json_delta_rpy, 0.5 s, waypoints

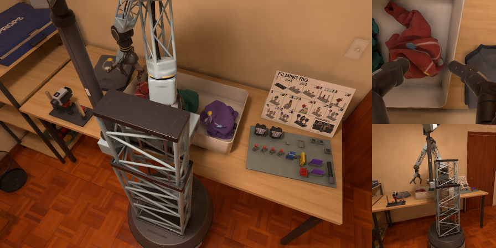R 373 363 255, 0 3 -100, -1 100 3, 60, tips 0 -50 176, 30 125 157, 0 33 178, -30 124 157. Base. Camera -507 -310 1181, 57 22 -79, 36 -93 0

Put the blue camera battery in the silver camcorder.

{"arm": {"position": {"x": 47.2, "y": -146.4, "z": 2.4}, "rotation": {"roll": -0.8, "pitch": 0.1, "yaw": 0.7}, "grip": 0.24, "thumb": {"thumb_x": 0.0, "thumb_y": 17.2, "thumb_z": -0.9}, "index": {"index_x": 0.0, "index_y": -1.4, "index_z": 1.7}, "middle": {"middle_x": 0.0, "middle_y": -10.2, "middle_z": -2.0}, "ring": {"ring_x": 0.0, "ring_y": -1.5, "ring_z": 1.0}}, "base": {"forward": 0.0, "left": 0.1, "turn_left": 0.0}}
